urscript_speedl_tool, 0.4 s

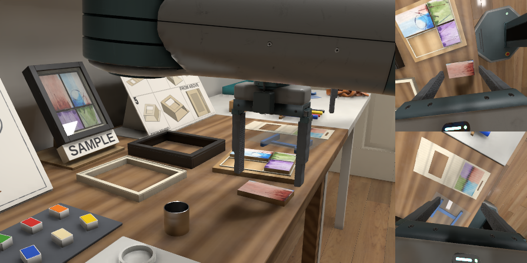R 318 204 1023, 0 100 0, 97 0 -23, 128. L 131 250 630, 0 100 0, 84 0 -55, 109. Base. Camera 297, 0 26 97, 100 1 0

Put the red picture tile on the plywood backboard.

speedl(in_tool([0.000, 0.000, 0.000, 0.00, 0.00, 0.00]), a=5) # right
rq_move(0) # right
speedl(in_tool([-0.002, -0.003, 0.019, 0.00, 0.00, 0.00]), a=5) # left
rq_move(38) # left
set_base([0.000, 0.000, 0.000])
